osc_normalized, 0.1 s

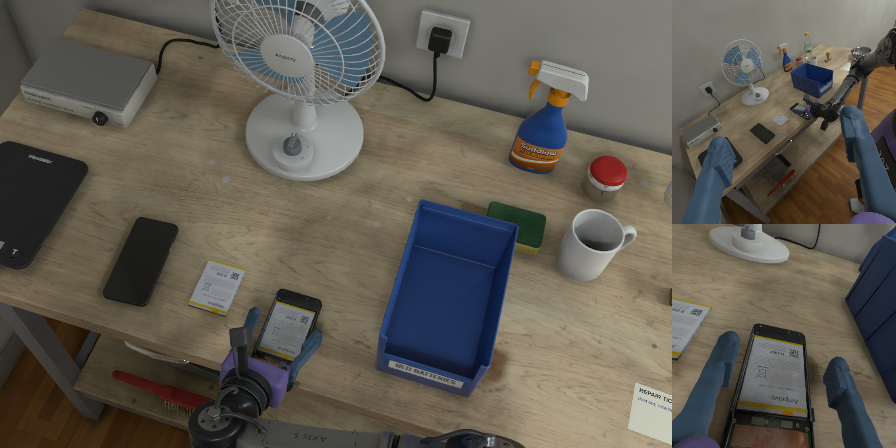R 389 -429 37, 61 -70 -38, -75 -66 1, 82. L 358 125 491, 14 -94 -33, -99 -16 4, 100. Camera -25 -259 1013, 47 -28 -84, -47 -88 3

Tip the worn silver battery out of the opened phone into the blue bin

[0.008, -0.005, -0.009, -0.078, -0.064, -0.033, -0.63, 0.000, 0.000, 0.000, 0.000, 0.000, 0.000, -1.00]
